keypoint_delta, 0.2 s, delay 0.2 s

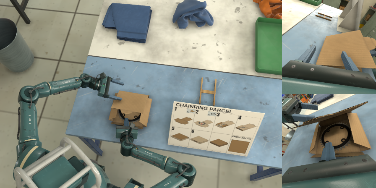R -154 1398 450, -9 53 84, 98 18 -1, 0. L -186 1355 610, 88 46 -11, -11 -3 -99, 83. Base. Camera 1455, -5 92 40, 100 5 0

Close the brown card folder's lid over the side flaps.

R476489452524506499534500497 L501514505498498479500505517 B500500500
